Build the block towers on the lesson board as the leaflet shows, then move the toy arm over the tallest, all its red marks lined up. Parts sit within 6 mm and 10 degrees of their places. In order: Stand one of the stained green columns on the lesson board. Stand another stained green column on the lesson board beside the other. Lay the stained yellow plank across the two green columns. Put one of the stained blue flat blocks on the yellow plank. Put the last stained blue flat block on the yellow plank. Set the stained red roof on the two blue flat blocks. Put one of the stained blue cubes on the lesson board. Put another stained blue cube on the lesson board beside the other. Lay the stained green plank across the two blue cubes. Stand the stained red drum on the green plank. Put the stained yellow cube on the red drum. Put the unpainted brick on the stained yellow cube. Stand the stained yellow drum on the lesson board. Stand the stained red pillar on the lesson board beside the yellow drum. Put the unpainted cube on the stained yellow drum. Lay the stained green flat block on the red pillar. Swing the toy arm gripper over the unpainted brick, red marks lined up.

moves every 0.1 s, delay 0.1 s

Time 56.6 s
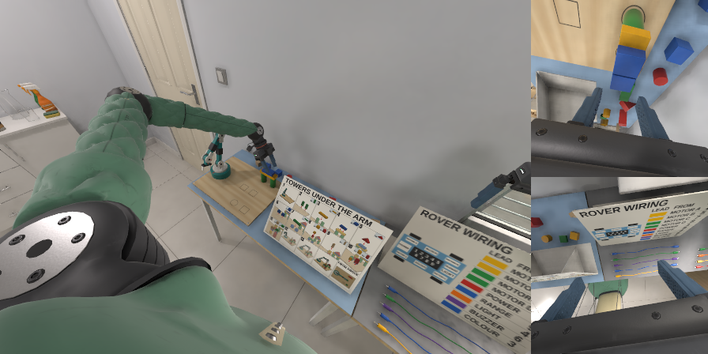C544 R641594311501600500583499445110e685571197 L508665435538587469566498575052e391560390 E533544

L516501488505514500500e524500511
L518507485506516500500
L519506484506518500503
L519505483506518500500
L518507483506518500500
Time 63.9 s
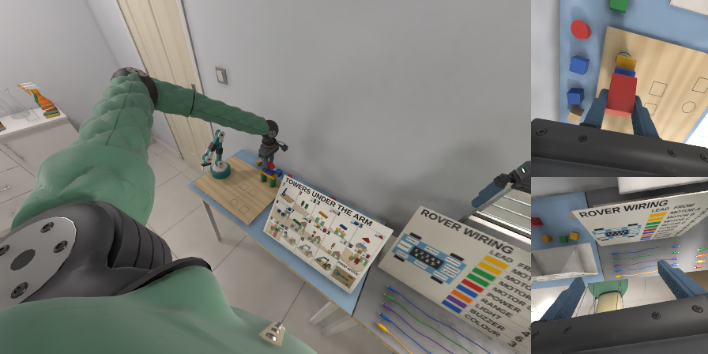C544 R641593311500600500583499445110e684571197 L503663439500600500437500422034e400548393 E533544

L501498498500501500500
hold
L500498499500500500500
hold
L498503499
L497512499
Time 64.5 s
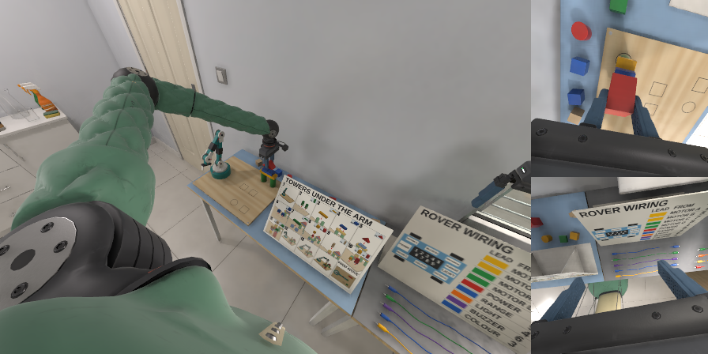C544 R641593311500600500583499445110e684571197 L504663439500600500437500423034e400548393 E533544

L496516499
L497513499
L498507499
hold
L500499499500500500518
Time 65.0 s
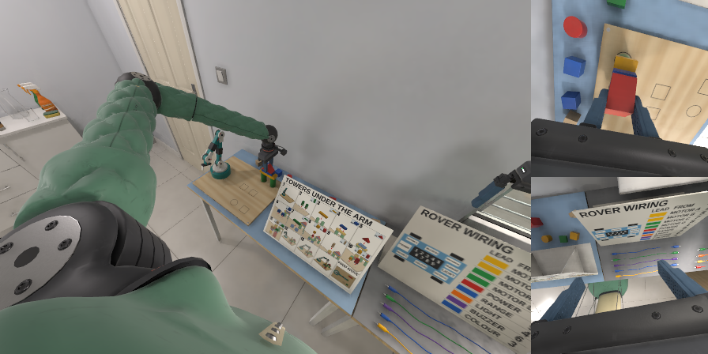C544 R641593311500600500583499445110e684571197 L503669439500600500437500423034e401551394 E533544

hold
hold
hold
hold
hold
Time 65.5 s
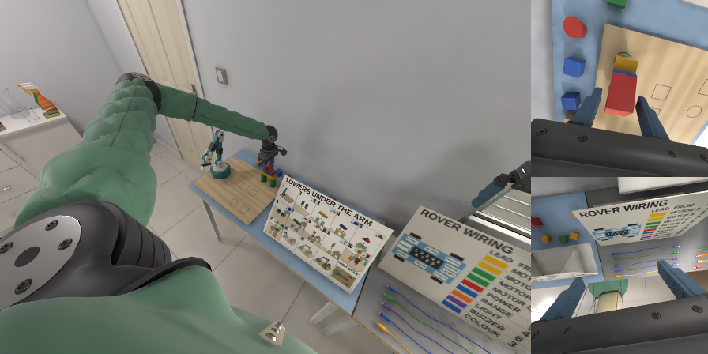C544 R641593311500600500583499445110e684571197 L503669439500600500436500423052e401551394 E533544

L499493498
L499483498e503495501
L499472499e501490500
L501463500e499488499
L504465504500501500503e504491501
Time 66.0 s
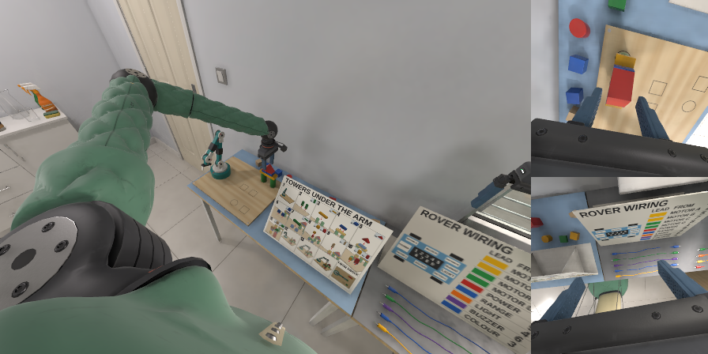C544 R641594311500600500583499445110e684571197 L503662438500600500437500423052e399549393 E533544

L509473512500502500500e514493505
L515487520500503500500e526499510
L522503527500504500500e540506515
L526517530500504500500e546513516
L525525529500504500500e548518515
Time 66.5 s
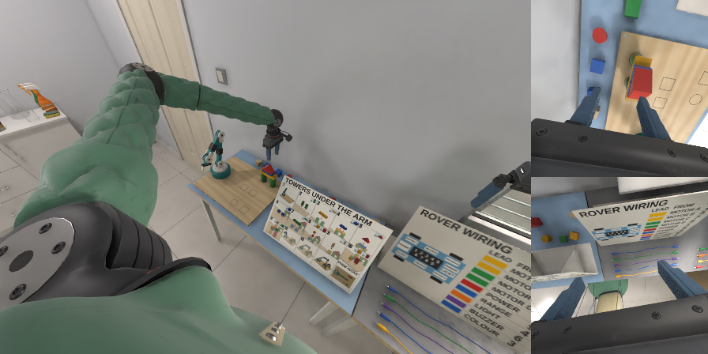C544 R641594312500600500583499445110e684571198 L511655449500600500433500426055e405546395 E533544

Re500504504 L519534523500504500500e544524512
Re500503504 L512541516501503500500e539529510
L506544508e532530507
L501542503e526530505
L499535501e521525503
